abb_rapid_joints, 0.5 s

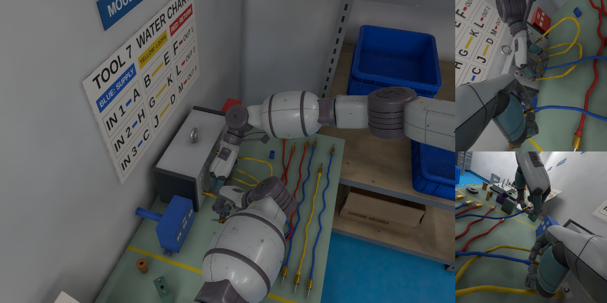R joints 70 25 -81 47 125 -67 -92, 758 -106 37, -5 18 -98, -9 98 18, 1, tips 23 42 133, 30 70 135, 9 56 79. L joints 70 29 -90 105 19 -81 51, 656 23 106, 18 41 -89, -92 40 0, 1, tips 25 -42 133, 29 -71 135, 9 -56 78. Torso joints 569. Base. Camera 317 416 961, 43 -53 -73, -78 -62 0
T_ROB_R: MoveAbsJ [69.9,25.4,-81.4,47.2,125.2,-66.5,-91.7], vmax, fine, tool0;
T_ROB_R: g_MoveTo 0.6;
T_ROB_R: Set_thumb [23.1,41.9,132.7];
T_ROB_R: Set_index [30.0,69.7,135.5];
T_ROB_R: Set_middle [8.9,56.1,78.5];
T_ROB_L: MoveAbsJ [69.7,29.3,-90.4,104.9,18.7,-81.3,50.9], vmax, fine, tool0;
T_ROB_L: g_MoveTo 0.9;
T_ROB_L: Set_thumb [25.5,-42.3,133.1];
T_ROB_L: Set_index [28.6,-70.9,135.2];
T_ROB_L: Set_middle [8.9,-56.3,78.3];
Set_torso [568.7];
Set_base [0.0,0.0,0.0];

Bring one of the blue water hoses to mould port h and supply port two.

T_ROB_R: MoveAbsJ [74.0,24.0,-87.5,47.1,121.6,-66.6,-88.6], vmax, fine, tool0;
T_ROB_R: g_MoveTo 0.2;
T_ROB_R: Set_thumb [26.3,56.2,126.0];
T_ROB_R: Set_index [30.2,56.1,127.8];
T_ROB_R: Set_middle [8.9,56.2,78.6];
T_ROB_L: MoveAbsJ [69.7,29.3,-90.4,104.8,18.7,-81.2,50.9], vmax, fine, tool0;
T_ROB_L: g_MoveTo 0.0;
T_ROB_L: Set_thumb [27.7,-55.3,127.8];
T_ROB_L: Set_index [30.0,-57.9,127.2];
T_ROB_L: Set_middle [9.0,-56.3,78.2];
